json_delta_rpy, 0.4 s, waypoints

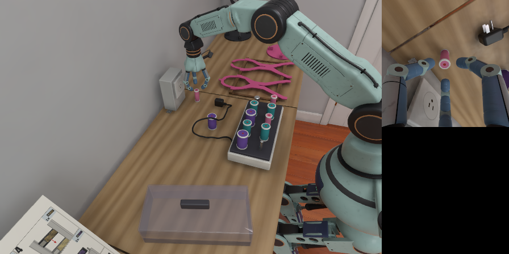R 584 -214 89, 0 0 -100, -53 85 0, 43, tips 0 -29 146, 26 15 147, -26 15 147. Base. Camera 193 627 716, 34 -64 -69, -92 -39 -9

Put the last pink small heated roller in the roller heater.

{"arm": {"position": {"x": 1.1, "y": 0.2, "z": -26.5}, "rotation": {"roll": 0.0, "pitch": -0.1, "yaw": 0.0}, "grip": 0.21, "thumb": {"thumb_x": 0.0, "thumb_y": 3.3, "thumb_z": 0.0}, "index": {"index_x": -4.5, "index_y": -2.3, "index_z": -1.1}, "middle": {"middle_x": 4.4, "middle_y": -2.2, "middle_z": -1.1}}, "base": {"forward": 0.0, "left": 0.1, "turn_left": 0.0}}
